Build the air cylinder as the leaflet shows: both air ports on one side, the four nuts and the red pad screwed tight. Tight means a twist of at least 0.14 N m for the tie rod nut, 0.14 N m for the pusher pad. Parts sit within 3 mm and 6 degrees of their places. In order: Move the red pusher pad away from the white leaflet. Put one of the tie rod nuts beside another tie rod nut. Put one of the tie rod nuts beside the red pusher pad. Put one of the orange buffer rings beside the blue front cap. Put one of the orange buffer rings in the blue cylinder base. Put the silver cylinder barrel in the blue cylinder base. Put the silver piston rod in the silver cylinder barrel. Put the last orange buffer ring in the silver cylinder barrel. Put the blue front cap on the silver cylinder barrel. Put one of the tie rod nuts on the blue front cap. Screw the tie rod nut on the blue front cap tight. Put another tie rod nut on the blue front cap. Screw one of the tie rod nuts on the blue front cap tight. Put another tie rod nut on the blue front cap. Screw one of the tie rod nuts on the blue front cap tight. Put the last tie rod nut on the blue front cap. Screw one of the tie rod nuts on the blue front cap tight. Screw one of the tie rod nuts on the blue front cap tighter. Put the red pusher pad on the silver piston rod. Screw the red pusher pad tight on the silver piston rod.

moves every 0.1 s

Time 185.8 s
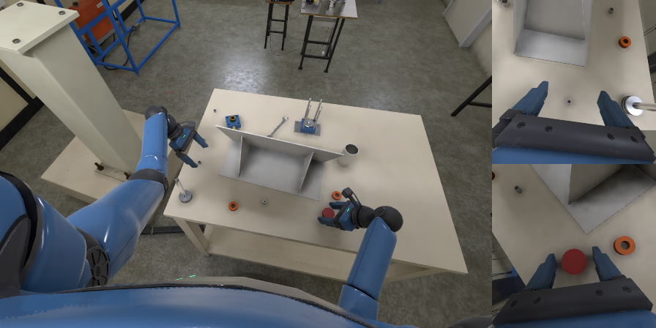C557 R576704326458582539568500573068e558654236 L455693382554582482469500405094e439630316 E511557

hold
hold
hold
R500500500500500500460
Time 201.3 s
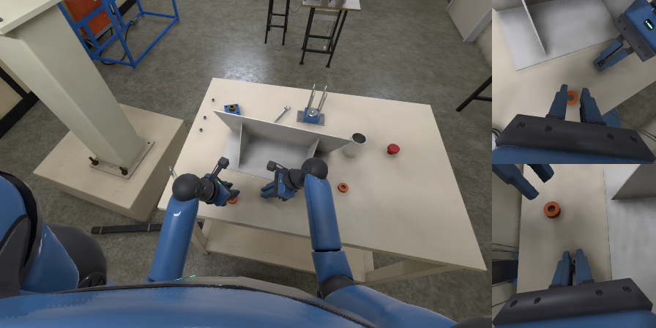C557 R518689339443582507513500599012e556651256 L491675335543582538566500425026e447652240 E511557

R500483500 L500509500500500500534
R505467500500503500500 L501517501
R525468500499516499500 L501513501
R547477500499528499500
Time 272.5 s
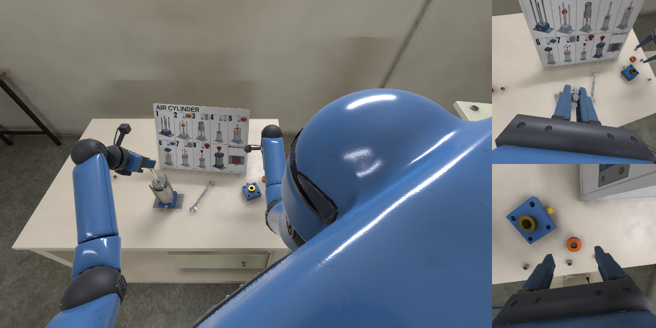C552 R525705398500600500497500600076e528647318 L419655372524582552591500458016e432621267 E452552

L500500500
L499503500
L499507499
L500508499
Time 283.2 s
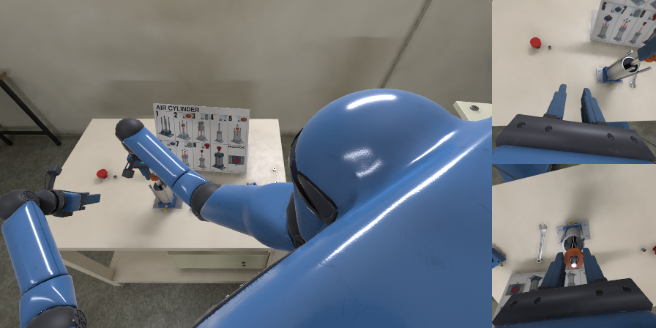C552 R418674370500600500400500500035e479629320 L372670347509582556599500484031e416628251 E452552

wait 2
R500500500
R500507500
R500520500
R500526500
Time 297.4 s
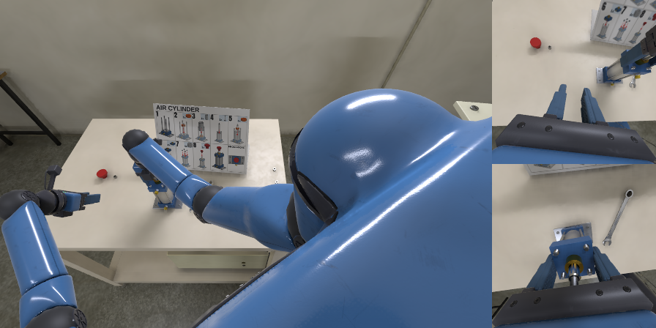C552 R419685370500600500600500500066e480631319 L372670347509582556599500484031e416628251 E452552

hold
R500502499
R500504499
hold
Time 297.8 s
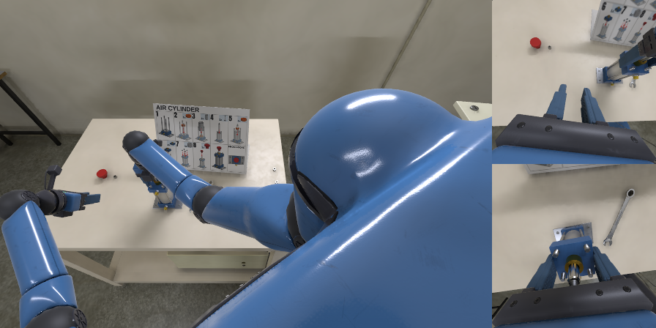C552 R418686370500600500600500500066e480631319 L372670347509582556599500484031e416628251 E452552

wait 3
R500500499
hold
hold
R500501499500500500520
hold
hold
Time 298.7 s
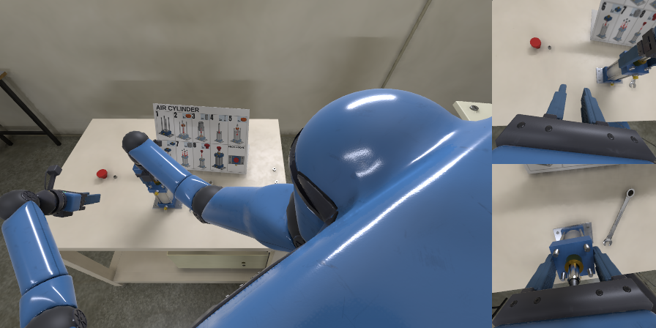C552 R418686370500600500600500500075e480631319 L372670347509582556599500484031e416628251 E452552

hold
hold
hold
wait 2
R500484500
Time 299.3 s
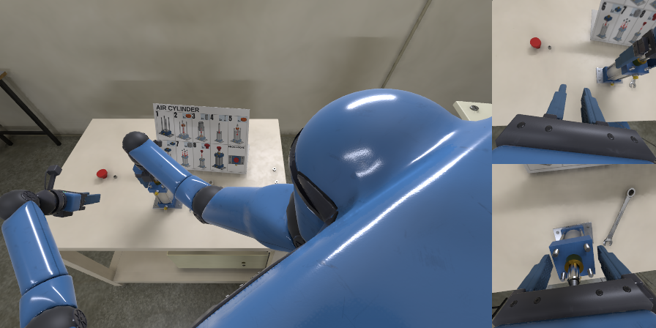C552 R418686370500600500600500500086e480631319 L372670347509582556599500484031e416628251 E452552

R501468502500501501500
R505459514503508504500
R513459528505515507500
R527471535505523508500
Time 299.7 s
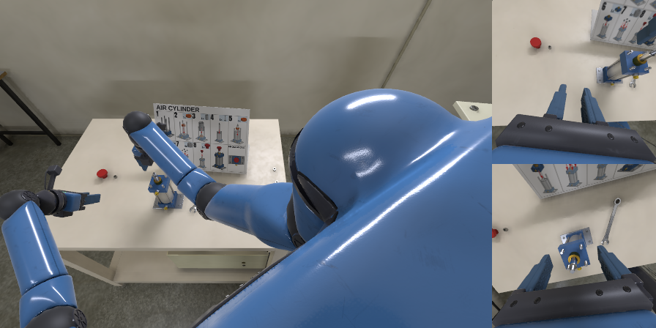C552 R422668378493600506598508484086e482631322 L372670347509582556599500484031e416628252 E452552

R540487535504529507500
R550505528501530504500
R555517518498529501500
R557519513496528499500
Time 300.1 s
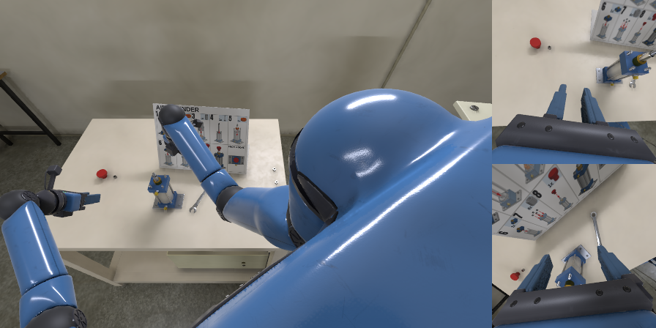C552 R441671388491599510584513447086e494637323 L372670347509582556599500484031e416628251 E452552

R558515511496527499500
R560512511497527499500
R561510512497526499500
R560508512498526500500
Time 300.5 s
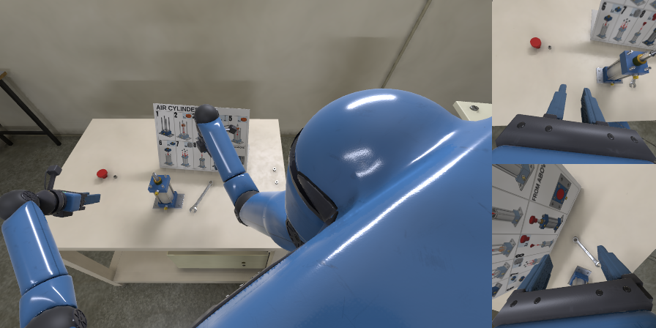C552 R471677394496600507551508414086e506642322 L372670347509582556599500484031e416628251 E452552

R560506513500527501500
R560503513501531501500
R560499514502534502500
R560500513501533502500
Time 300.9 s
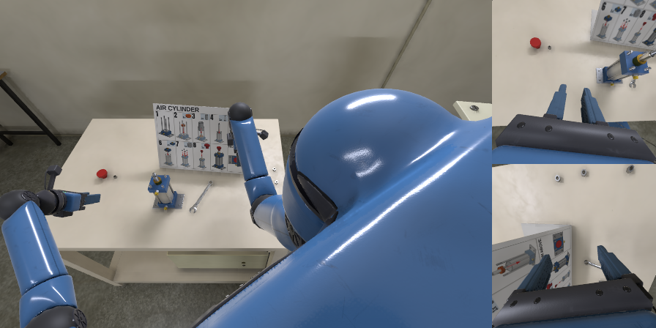C552 R498678400497599511504511401086e517645321 L372670347509582556599500484031e416628251 E452552

R559506511498528501500
R554520511495515499500
R547535512493500498500
R539544512493489498500 L500500501
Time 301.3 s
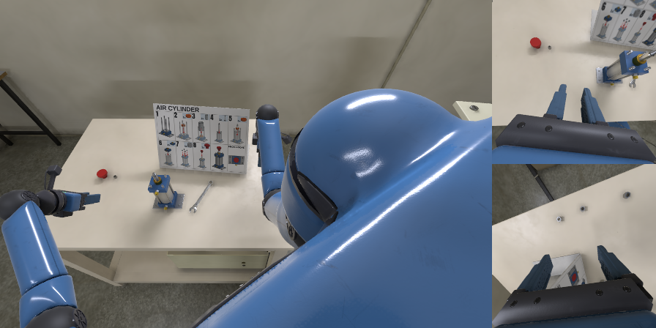C552 R519687405499600504486504401086e525644325 L372670347509582556599500484031e416628252 E452552

R532548512495483498500
R527544512499482499500
R523536511501483499500
R514527507501489499500
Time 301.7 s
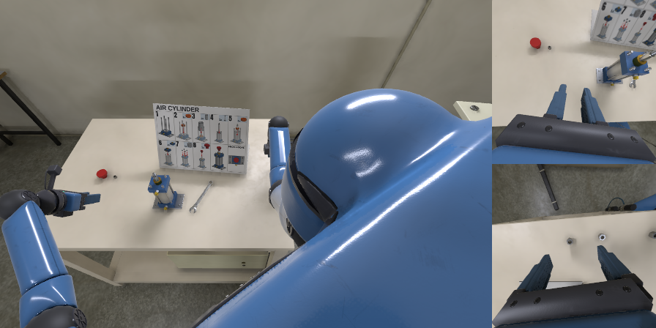C552 R533708410500600499512499401086e530640331 L372670347509582556599500484031e416628251 E452552

R504520503
R500512501501498500500
R499505500
hold
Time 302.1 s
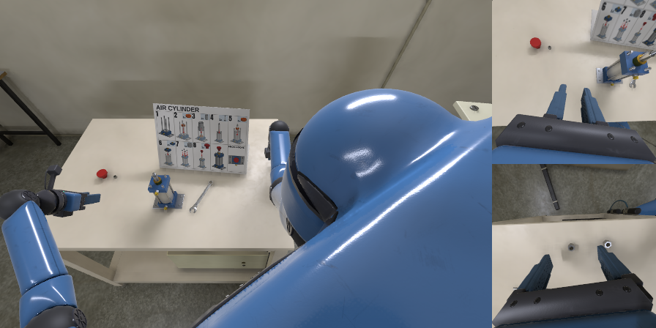C552 R533712411500600500514500401086e530639332 L372670347509582556599500484031e416628251 E452552

R500500500
hold
hold
R500508502500501500460
R500515503500501500460
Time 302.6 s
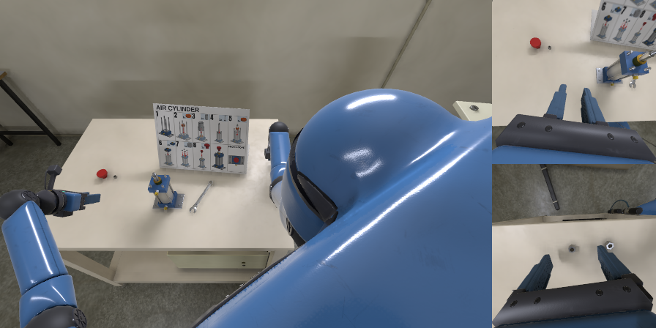C552 R533715411500600500514500401086e530638333 L372670347509582556599500484031e416627252 E452552

R500515503500501500460
R500511501500501500460
R500506500500500500467
hold
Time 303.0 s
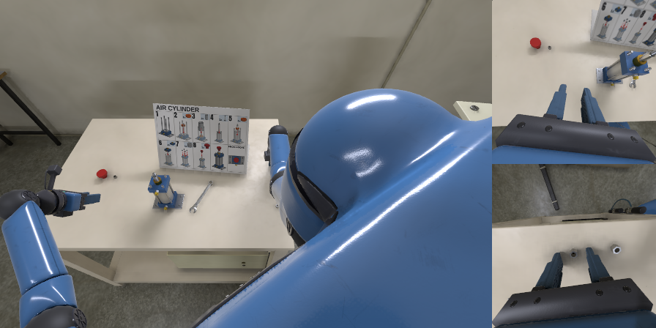C552 R533719412500600499513499401046e531636336 L372670347509582556599500484031e416627251 E452552

hold
hold
hold
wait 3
R501500500500500500466
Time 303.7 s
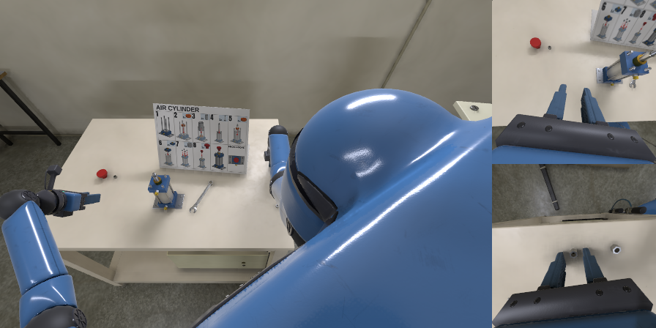C552 R533719412500600500513500401034e531636336 L372670347509582556599500484031e416627251 E452552

hold
R500499500
hold
hold
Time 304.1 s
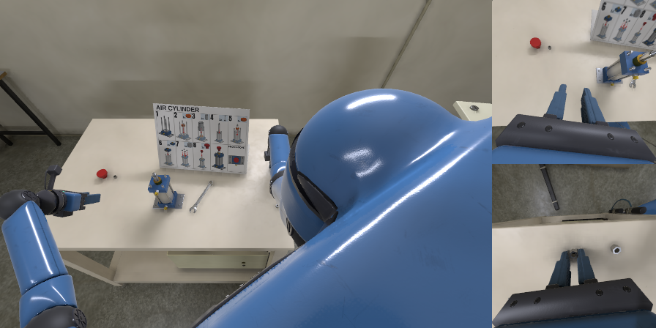C552 R534719412500600500513500401013e531636336 L372670347509582556599500484031e416627251 E452552

hold
hold
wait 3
R500485500
R498469498
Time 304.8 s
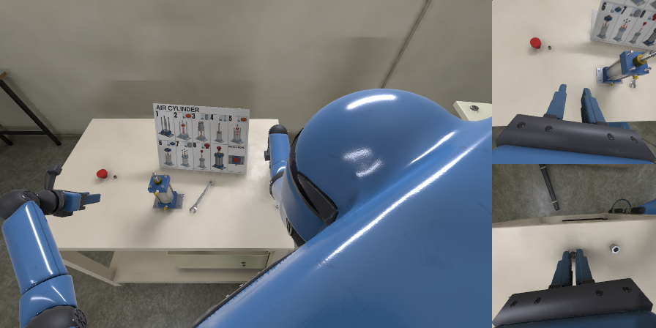C552 R534718412500600499513499401012e531637335 L372670347509582556599500484031e416627251 E452552

R486460492498497500500
R473456485495493500500
R463456482495491500500
R456460482495490500500
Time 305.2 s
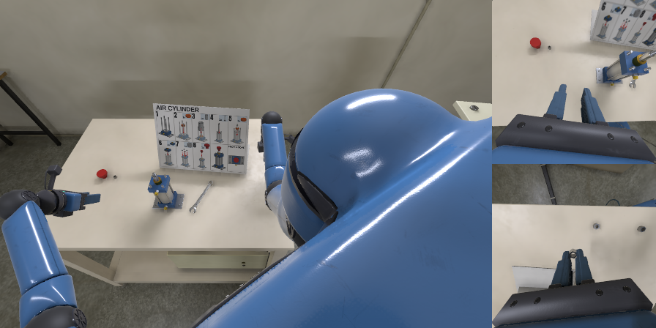C552 R523698407500600496522496402012e526641330 L372670347509582556599500484031e415627252 E452552

R450467485495490500500
R445474489496489500500
R443479491498489500500
R442482492498489500500
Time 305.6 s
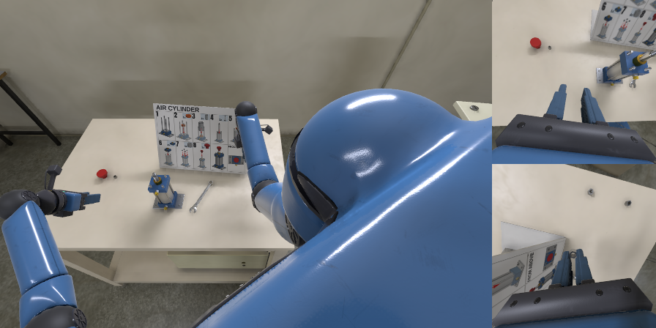C552 R500686401502600491537491408012e517640330 L372670347509582556599500484031e416627251 E452552

R441484492499489500500
R441485491500490500500
R441485489500490500500
R442483490501490500500
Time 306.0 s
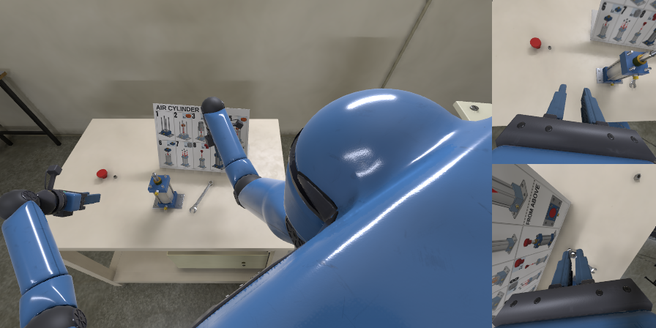C552 R477680398504600491550490414012e504635332 L372670347509582556599500484031e416627251 E452552

R443481489501491501500
R443480489502492502500
R444479488503492502500
R444479486503492502500
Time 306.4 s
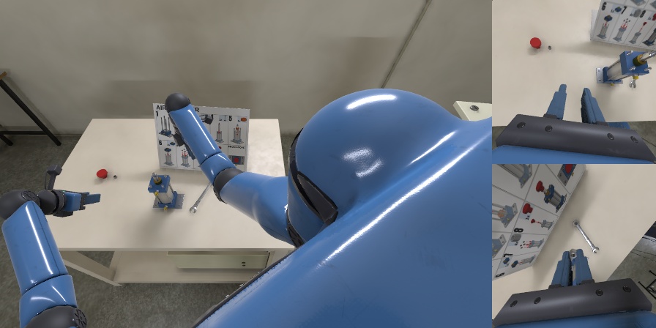C552 R448670392504600495563493422012e491629332 L372670347509582556599500484031e416627251 E452552

R444483483502492503500
R446488480502492503500
R447496476503491502500
R451505472502491502500
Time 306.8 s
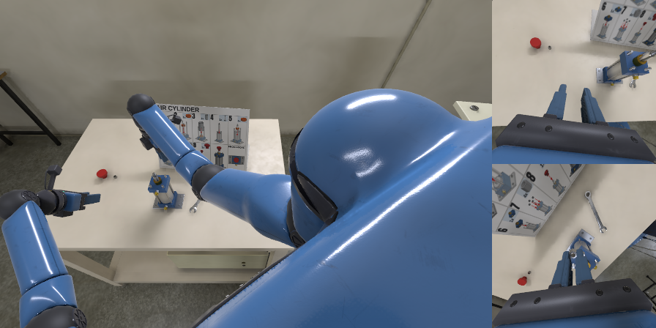C552 R423665384502600499573498431012e478622329 L372670347509582556599500484031e416627251 E452552

R463514474501492502500
R477521479500494501500
R490521488500497501500
R498516496500499501500
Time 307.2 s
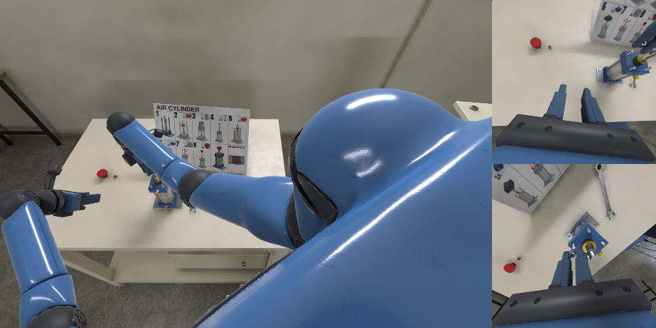C552 R412672375501600500579499438012e473621325 L372670347509582556599500484031e416628252 E452552

R501509500
R501504500
hold
hold
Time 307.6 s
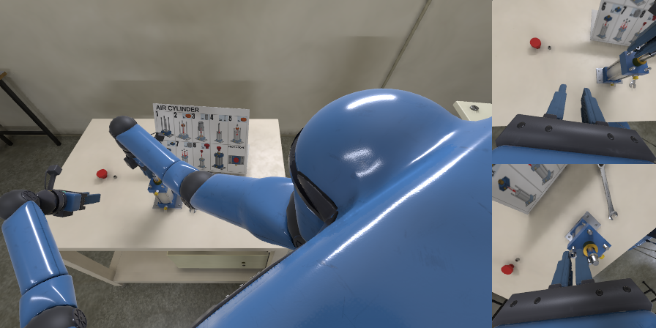C552 R411676374500600500579500438012e473622324 L372670347509582556599500484031e416627251 E452552

hold
hold
R500501500
R500503500
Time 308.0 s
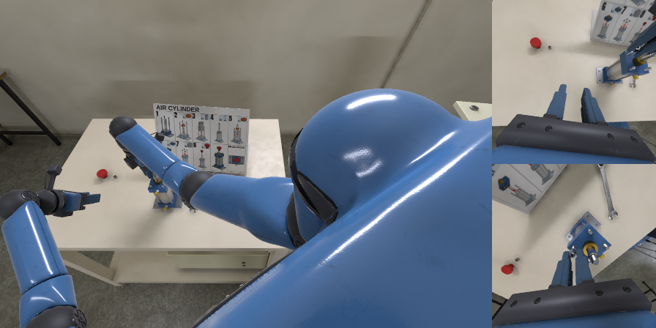C552 R411676374500600500579500438012e473622325 L372670347509582556599500484031e416628252 E452552

R500502499
hold
hold
hold
hold
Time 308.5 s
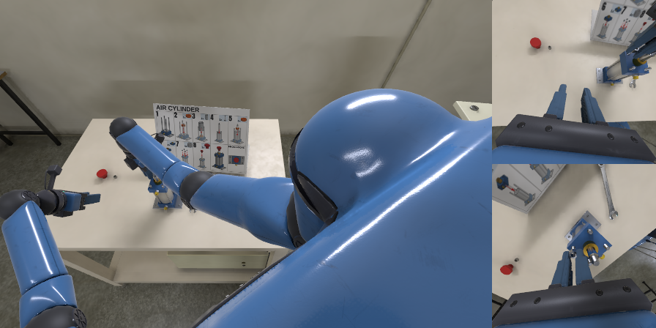C552 R411677374500600500579500438012e473622324 L372670347509582556599500484031e416628251 E452552

R501500500
R501501500
R501505500
R501508499
R501506499
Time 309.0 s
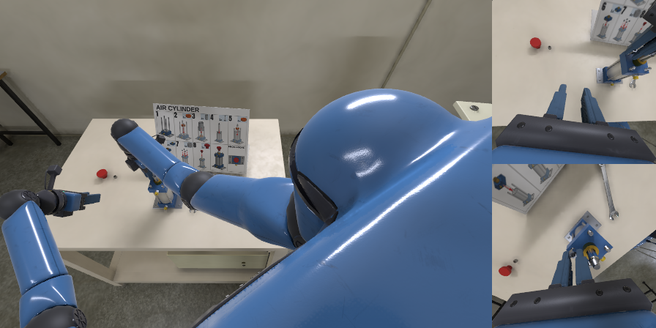C552 R411679374500600500579500438012e474622324 L372670347509582556599500484031e416627251 E452552

hold
R501500499
hold
hold
R501500500
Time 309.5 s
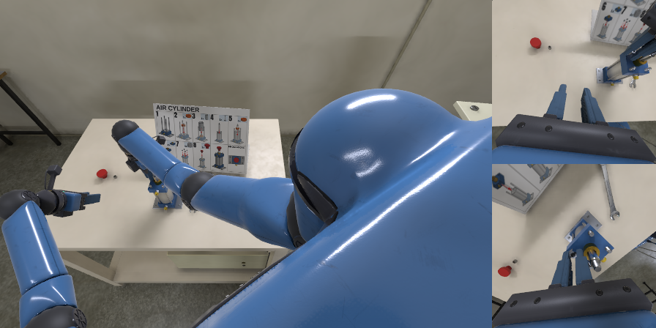C552 R411679374500600500579500438012e474622324 L372670347509582556599500484031e416627251 E452552

R500501500500504500500
R500501501500523500500
R499501502500542500500
R499501502500551500500
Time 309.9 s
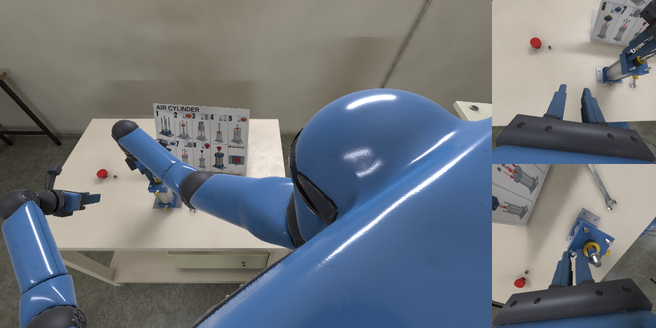C552 R411680375500600500554500416012e473621325 L372670347509582556599500484031e416628252 E452552

R499501503500553500500
R500501503499553500500
R501501503500553500500
R502501503500553500500
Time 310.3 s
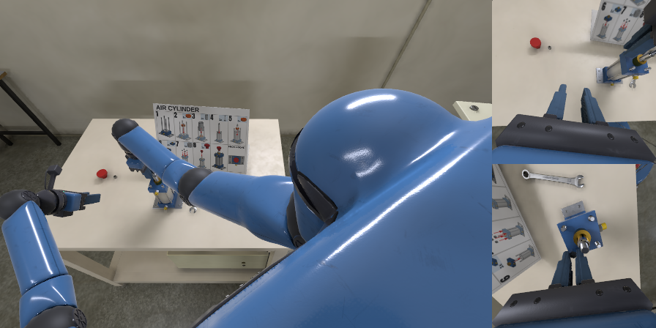C552 R410680376500600500475500403012e473620326 L372670347509582556599500484031e416628251 E452552

R502501502499553500500
R503501502500552500500
R503501502500552500500
R504501501500553500500
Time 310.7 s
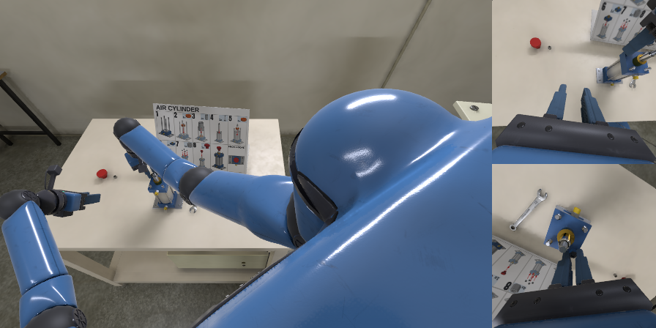C552 R411680377500600500418500443012e473620326 L372670347509582556599500484031e416627251 E452552

R504501501500553500500
R504501500500553500500
R504501499500553500500
R504501499500553500500
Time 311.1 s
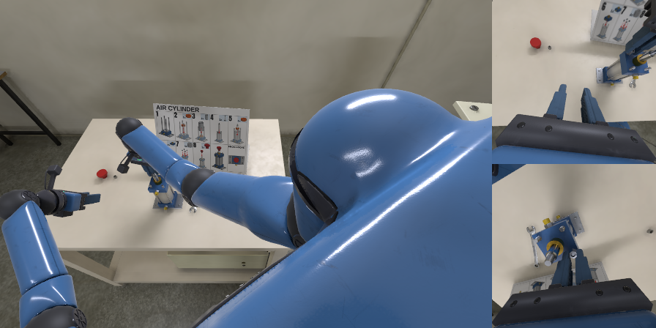C552 R413680378500600500405500531012e474622326 L372670347509582556599500484031e416628252 E452552

R503501498500549500500
R502501499500530500500
R501501499500510500500
hold
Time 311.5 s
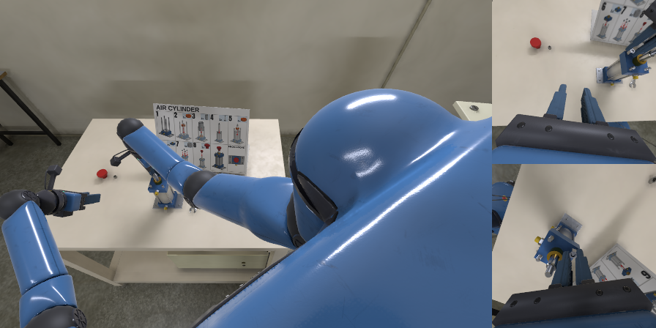C552 R414680377500600500430500571012e475623325 L372670347509582556599500484031e416627252 E452552

hold
R500501500500499500515
R500501500500499500506
hold
hold
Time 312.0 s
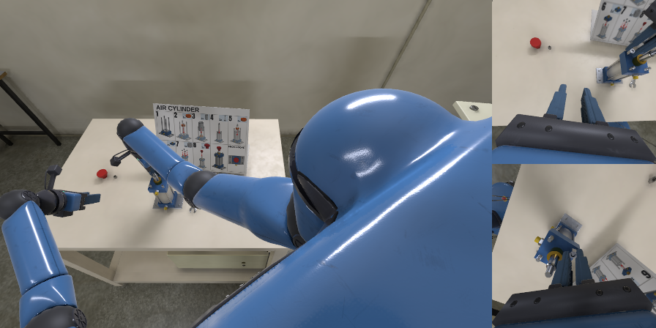C552 R414680377500600500430500571018e475623326 L372670347509582556599500484031e416628252 E452552

hold
hold
R501500501500498500500
R504499506500487500500
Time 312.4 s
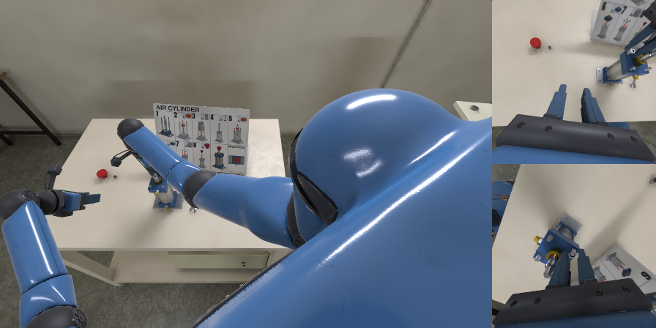C552 R414680377500600500429500570018e475623325 L372670347509582556599500484031e416627251 E452552

R506498512500474500500
R500499512500459500500
R493500509500448500500
R489499505500443500500
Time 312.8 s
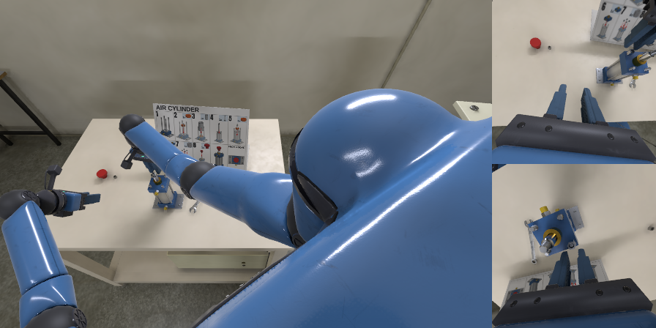C552 R413680382500600500400500507018e473618329 L372670347509582556599500484031e415627251 E452552

R487499500500442500500
R487499495500442500500
R489499492500442500500
R491499490500442500500
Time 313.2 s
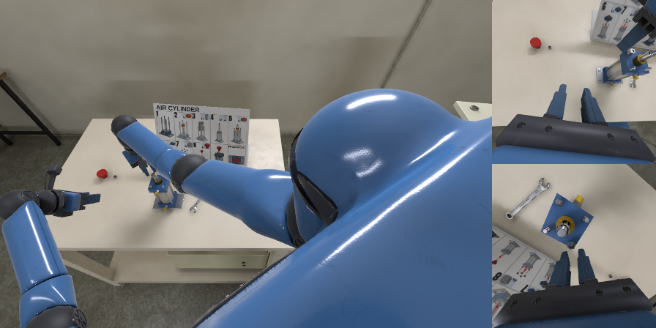C552 R408680381500600500424500435018e469612330 L372670347509582556599500484031e416627251 E452552

R493499489500442501500
R496499488500442501500
R498500487500442500500
R502500488500442500500
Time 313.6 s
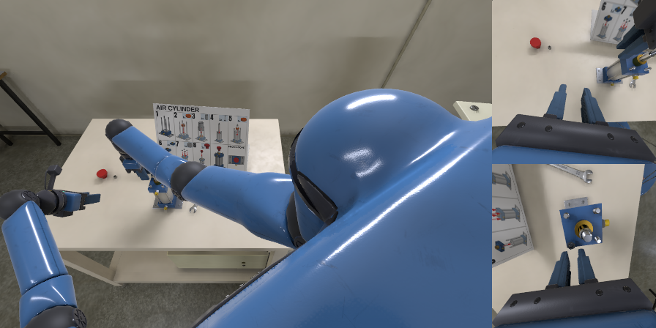C552 R406680375500600500515500401018e469615327 L372670347509582556599500484031e416627251 E452552

R507500491500444500500
R512500497500454500500
R513500503500467500500
R509500504500483500500
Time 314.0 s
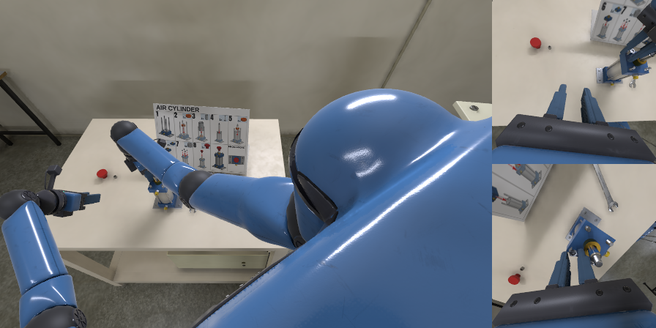C552 R411680374500600500569500428018e473621325 L372670347509582556599500484031e416627252 E452552

R503500501500495500500
hold
hold
R501500499500500500482
hold
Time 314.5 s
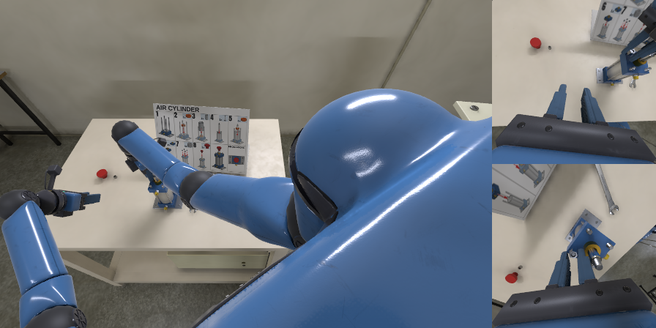C552 R411680374500600500571500429018e473622324 L372670347509582556599500484031e416627251 E452552

hold
R500500500
hold
hold
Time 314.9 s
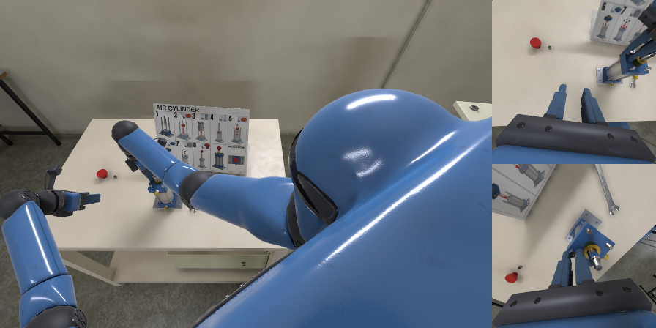C552 R411680374500600500571500429012e473622324 L372670347509582556599500484031e416628251 E452552

R500499500500504500500
R499499501500525500500
R499499503500547500500
R499499504500556500500
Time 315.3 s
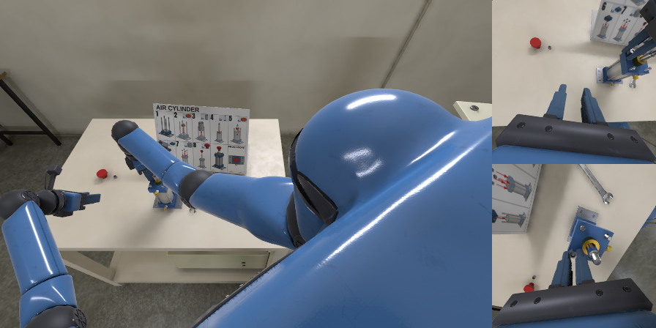C552 R411680375500600500549500413012e473621325 L372670347509582556599500484031e416627251 E452552

R500499504500558500500
R501499504500558500500
R502499504500558499500
R503499504500558500500
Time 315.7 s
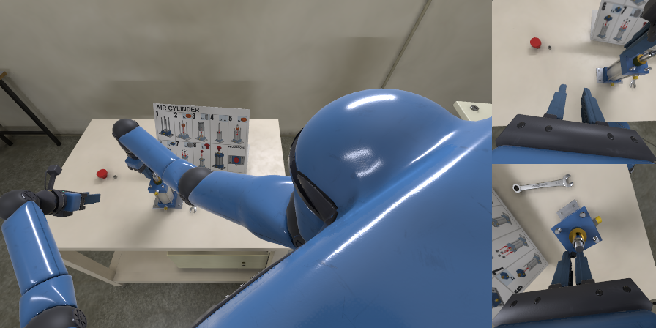C552 R411680376500600500463500407012e473620326 L372670347509582556599500484031e416627251 E452552

R503499503500558500500
R504499503500558500500
R505499502500558500500
R505499501500558500500
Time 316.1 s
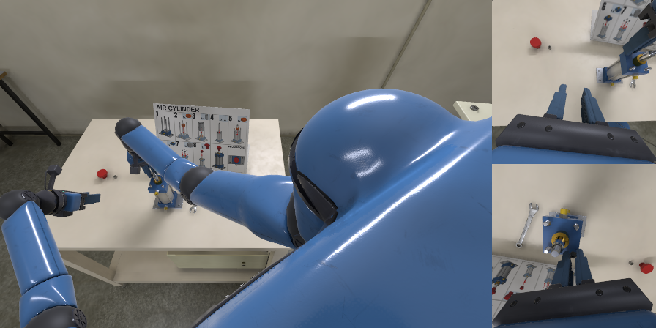C552 R412680378500600500402500482012e474620326 L372670347509582556599500484031e416627251 E452552

R505499500500558500500
R505499499500558500500
R505499498500554500500
R503499498500533500500
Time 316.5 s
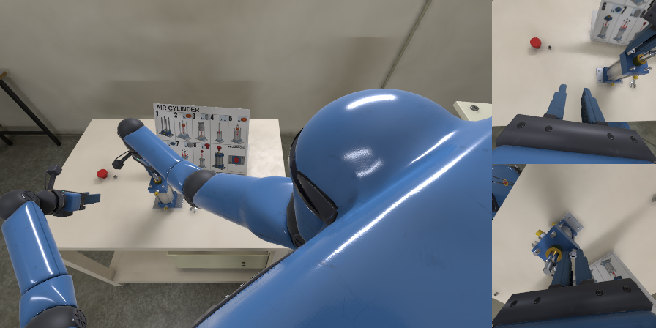C552 R414680377499600500423500563012e475623325 L372670347509582556599500484031e416627251 E452552

R502499499500511500500
hold
hold
R501499500500500500515
R501499500500500500506
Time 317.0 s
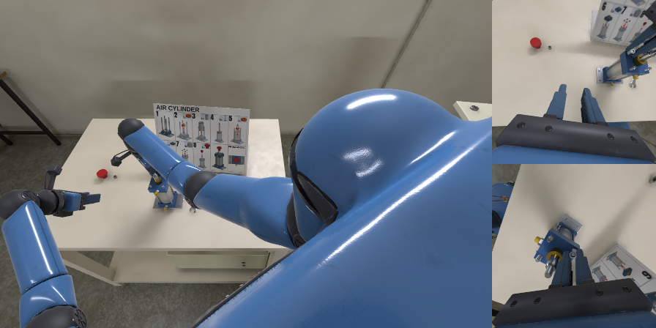C552 R414680377499600500430500571012e476623325 L372670347509582556599500484031e416627251 E452552

hold
hold
hold
hold
R501500500500498499500
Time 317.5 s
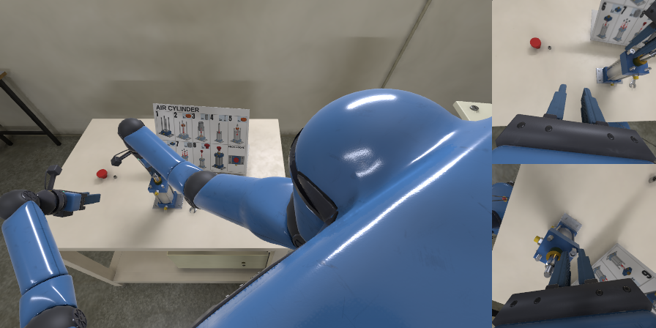C552 R414680377499600500430500571018e475623325 L372670347509582556599500484031e416627251 E452552

R503500506500487499500
R505499511500474500500
R500499511500459500500
R493500509500447500500
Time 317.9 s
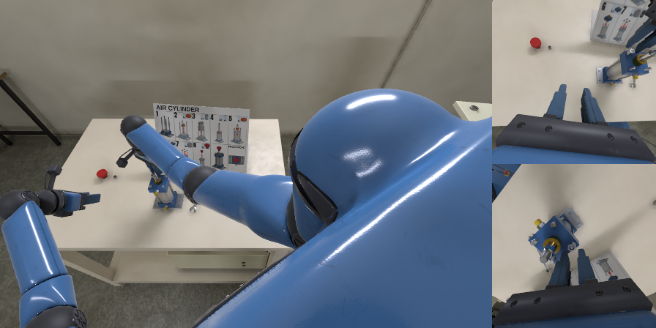C552 R415680381500600500408500539018e475620328 L372670347509582556599500484031e416627251 E452552

R489499504500443500500
R487499499500442500500
R487499495500442500500
R489499493500442500500
